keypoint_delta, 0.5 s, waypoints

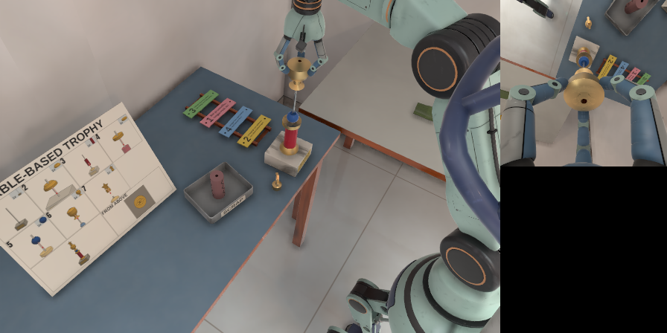R 120 612 781, 0 100 0, -77 0 64, 52, tips 0 -33 146, 30 16 146, -30 17 146. Base. Camera 976, 0 79 61, 100 0 0

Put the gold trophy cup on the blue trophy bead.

R499509499489499509512499490t500509498i486494496m513493496
